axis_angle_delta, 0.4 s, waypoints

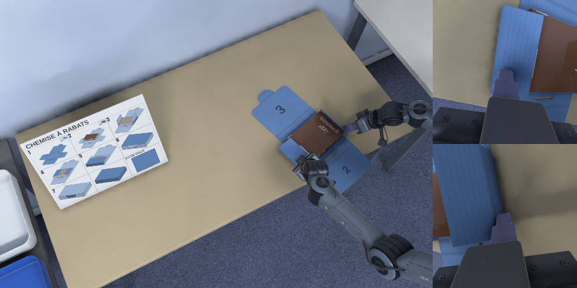R 534 -219 33, 50 21 -84, -17 -93 -33, 0. L 582 10 36, 32 -37 -87, -16 -93 33, 0. Base. Camera 430 686 1520, 27 -33 -90, -77 -64 0

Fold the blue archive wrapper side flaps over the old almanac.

right position: -5.2 1.1 0.0; rotation: 0.38 -0.02 -0.93 2.3; gripper: 0.0
left position: -4.5 0.1 -0.2; rotation: -0.20 0.06 -0.98 2.7
base: 0.0 0.0 0.0
